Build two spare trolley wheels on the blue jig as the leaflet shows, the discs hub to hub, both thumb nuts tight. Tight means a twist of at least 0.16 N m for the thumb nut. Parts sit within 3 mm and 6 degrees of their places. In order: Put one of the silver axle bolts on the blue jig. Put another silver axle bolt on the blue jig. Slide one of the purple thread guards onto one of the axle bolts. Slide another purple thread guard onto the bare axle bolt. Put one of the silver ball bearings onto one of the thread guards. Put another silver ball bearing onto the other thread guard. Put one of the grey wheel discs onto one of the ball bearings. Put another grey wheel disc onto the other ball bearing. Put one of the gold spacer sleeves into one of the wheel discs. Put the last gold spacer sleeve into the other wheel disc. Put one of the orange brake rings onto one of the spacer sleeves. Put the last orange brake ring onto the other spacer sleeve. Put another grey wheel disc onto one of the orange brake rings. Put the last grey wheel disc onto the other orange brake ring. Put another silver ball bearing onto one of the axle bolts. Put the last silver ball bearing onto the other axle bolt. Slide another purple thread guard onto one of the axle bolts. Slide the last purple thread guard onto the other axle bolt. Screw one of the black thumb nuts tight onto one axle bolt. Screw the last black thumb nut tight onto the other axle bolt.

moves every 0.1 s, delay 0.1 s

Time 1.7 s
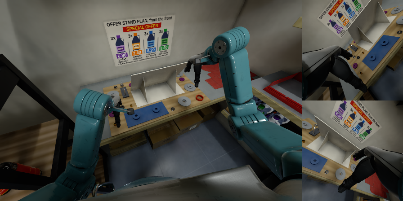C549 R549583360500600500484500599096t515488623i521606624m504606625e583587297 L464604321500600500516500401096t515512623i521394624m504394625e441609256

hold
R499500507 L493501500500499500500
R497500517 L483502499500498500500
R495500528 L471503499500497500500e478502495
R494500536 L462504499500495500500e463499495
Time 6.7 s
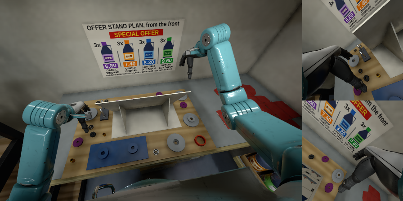C549 R547585378500600500484500599096t515488623i521606624m504606625e577581304 L426613319500600500533500405096t515512623i521394624m504394625e414609242

R500521500e500523503 L500521500e502523502
R500522500e500523502 L500522500e502523502
R500521500e501522503 L500521500e502523502
R500521500e501522503 L500521500e502523503
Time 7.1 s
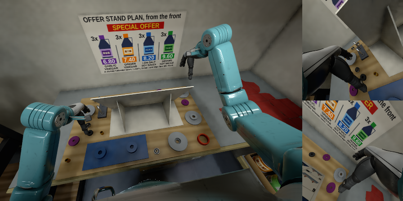C549 R547585376500600500484500599096t515488623i521606624m504606625e578582303 L426613317500600500533500405096t515512623i521394624m504394625e415609240

R500520500e500523503 L500520500e502523503
R500521500e500523503 L500521500e502523502
R500518500e500522504 L500519500e503523504
R500513500e500518506 L500513500e503521507
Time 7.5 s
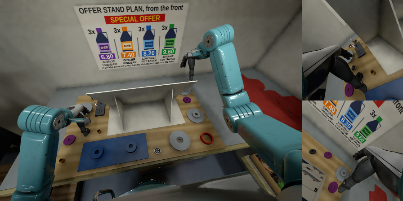C549 R547585373500600500484500599096t515488623i521606624m504606625e578583301 L426612314500600500533500405096t515512623i521394624m504394625e416610238

R500505499e500510504 L500505500e502512506
Le501503502
hold
hold
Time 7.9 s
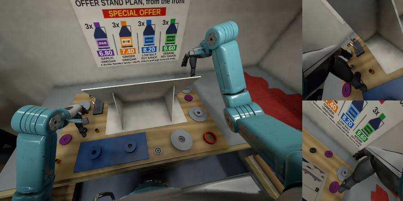C549 R548582371500600500484500599096t515488623i521606624m504606625e579582301 L427610313500600500533500405096t515512623i521394624m504394625e417610239

hold
R498490501497497502500
R496477500495495503500
R494465500493492505500
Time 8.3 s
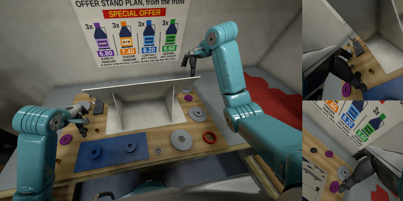C549 R547581372499600499482501598096t515488623i521606624m504606625e578581302 L427610313500600500533500405096t515512623i521394624m504394625e417610238

R492459501490490506500e498459521
R490456501489489505500e505449520
R489456500489490505500e506445517
R487457500489490505500e501445513
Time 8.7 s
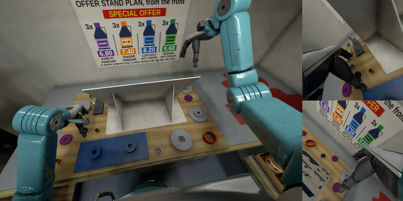C549 R544565371493599485469512594096t515488623i521606624m504606625e577564311 L427610313500600500533500405096t515512623i521394624m504394625e417610238

R486458500490490505500e495445510
R486464500491492504500e491451506 L500500500
R489473500493494503500e489462503
R494486500e494480501
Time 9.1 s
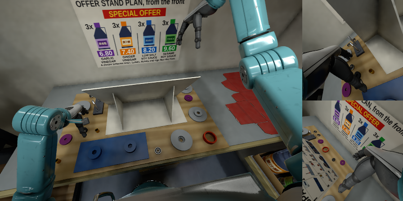C549 R538547371490594469455524586096t515488623i521606624m504606625e576541315 L427610313500600500533500405096t515512623i521394624m504394625e417610239

R498495500499499500500
hold
hold
hold
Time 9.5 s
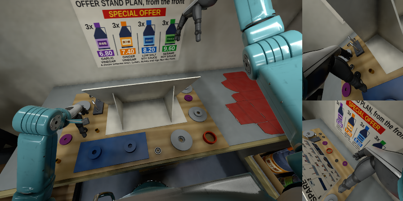C549 R536543370490593465452526584096t515488623i521606624m504606625e574536315 L427610313500600500533500405096t515512623i521394624m504394625e417610239

hold
hold
hold
Li501500500m501500500
Li502500500
Lm502500500
Li502500500
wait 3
L499494505500505500500t500498501i500506501m500503500
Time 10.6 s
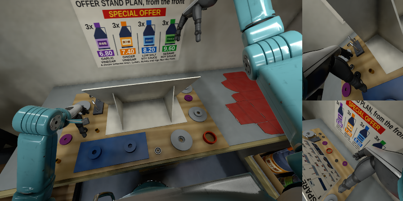C549 R536543370490593465452526584096t515488623i521606624m504606625e574536315 L427610313500600500533500405096t515512623i524395624m506394625e417610239

L499488512500510500500t500493501i500511501m500508500
L498484519500514500500t500488501i500514501m500512500
L497483524500516500500t500487501i500512500m500512500
L497485527500518500500t500490501i500511500m500512500
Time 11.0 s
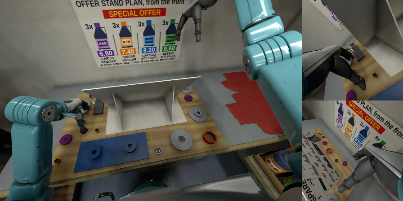C549 R536543370490593465452526584096t515488623i521606624m504606625e574536315 L426605319500600500517500402084t515505624i524408626m506403625e415608244

L497489529500518500500t500495499i500511500m500512500
L496494531500518500500t500497498i500511500m500512500
L496498531500518500500t500493499i500511500m500512500
L497502531501519499500t500490500i500505500m500511500
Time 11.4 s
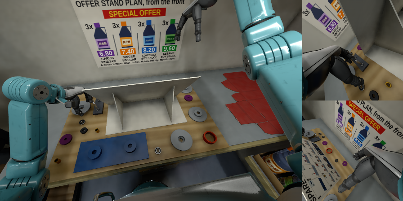C549 R536543370490593465452526584096t515488623i521606624m504606625e574536315 L424601331500600499491499400061t515495625i524421626m506418625e411601255

L497505530501518499500t500489500i500505500m500505500
L497506524501514500500t500489500m500504500
L498506516501509500500t500498500i500504500
L499504508500505500500t501489498i499508498m500508498
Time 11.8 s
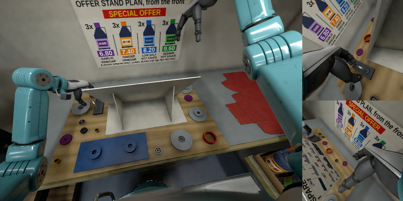C549 R536543370490593465452526584096t515488623i521606624m504606625e574536315 L423603342500600500468500405041t515483625i524427626m506426625e409596262

Lt500497500i500499500m500501500
Lt500493499i500501499m500503499
Lt499501501i500496501m500497501
Li500498500
hold
